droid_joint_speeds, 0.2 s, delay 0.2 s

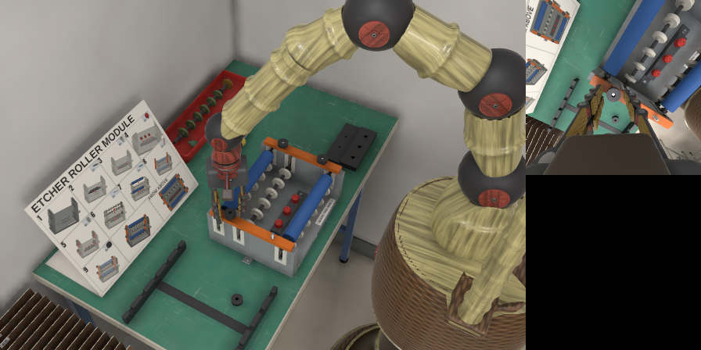R joints -15 16 38 92 0 34 71, 553 143 139, 0 0 -100, -82 -57 0, 42. Torso joints 361. Base. Camera 95 818 1232, 31 -57 -76, -88 -48 0

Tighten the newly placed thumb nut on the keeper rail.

[0.01, 0.00, 0.00, 0.00, 0.00, 0.00, -1.89, 0.68, 0.000, 0.000, 0.000, 0.00]
